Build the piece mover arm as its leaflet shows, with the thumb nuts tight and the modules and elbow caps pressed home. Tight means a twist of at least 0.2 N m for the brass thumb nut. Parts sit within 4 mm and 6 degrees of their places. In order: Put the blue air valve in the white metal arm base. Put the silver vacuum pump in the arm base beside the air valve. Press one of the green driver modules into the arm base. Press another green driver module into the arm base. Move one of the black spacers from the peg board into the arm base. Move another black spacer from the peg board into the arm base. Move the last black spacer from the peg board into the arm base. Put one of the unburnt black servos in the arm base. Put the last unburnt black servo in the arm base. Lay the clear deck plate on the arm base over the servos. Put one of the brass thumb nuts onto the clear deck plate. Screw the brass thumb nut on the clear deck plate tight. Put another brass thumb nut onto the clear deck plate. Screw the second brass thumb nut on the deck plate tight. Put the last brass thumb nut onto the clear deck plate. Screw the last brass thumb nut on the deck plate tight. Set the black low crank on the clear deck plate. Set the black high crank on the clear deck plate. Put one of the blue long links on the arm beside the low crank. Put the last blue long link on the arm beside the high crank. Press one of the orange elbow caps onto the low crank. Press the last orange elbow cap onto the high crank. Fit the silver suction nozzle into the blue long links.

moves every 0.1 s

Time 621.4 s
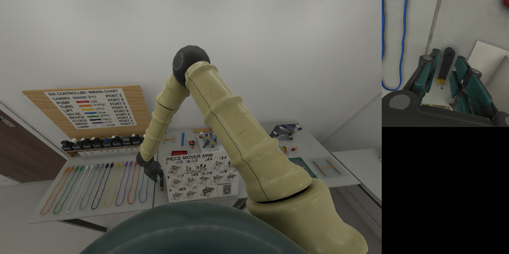C546 R450697331512599501598488514029e500535347 E495545

hold
hold
hold
R502502500
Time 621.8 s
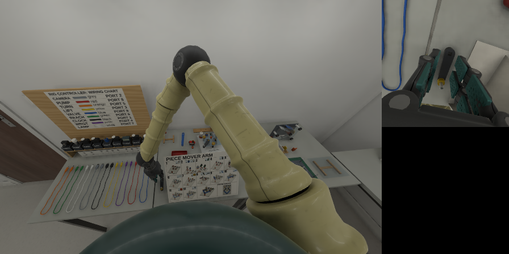C546 R450697331512599501598488514029e501535347 E495545

R503505500e503506504
R502505500501500500500e506509506
R502505501e507509506
R502505501e507509505
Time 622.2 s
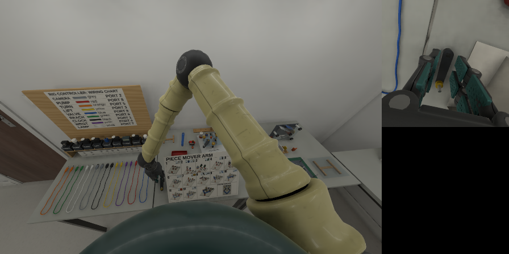C546 R451699331512599502598488514029e503539349 E495545

R502505500500499500500e506509505
R502505499e505509505
R501505500e505508505
R500506500e506510505
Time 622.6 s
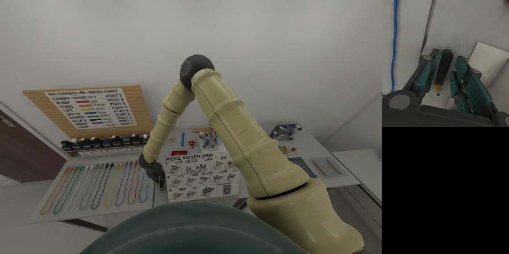C546 R452702331512599502598488515029e505542352 E495545

R500506500e508512506
R500505500e509512507
R500504500e509511507
R501504500e509512506
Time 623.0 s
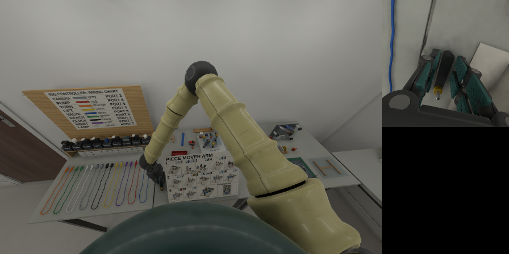C546 R452704331512599502598488515029e509548354 E495545

R501504500e510512506
R501503500
R501503500
R500503500
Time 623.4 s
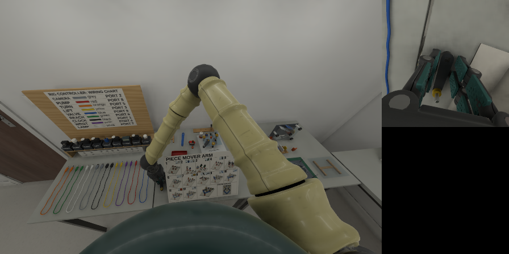C546 R452706331512599502598488515029e511551356 E495545

R500502499
R500502500
hold
R500502500
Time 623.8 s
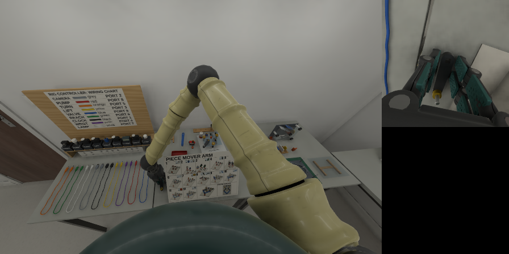C546 R452706331512599502598488515029e511552356 E495545

R501502500
R500500500
hold
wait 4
R501499500
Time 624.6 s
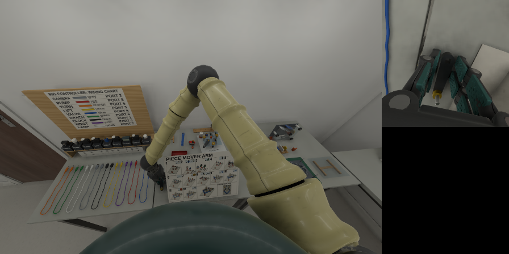C546 R452706331512599502598488515029e511552356 E495545

R501499500500500500471
hold
hold
hold
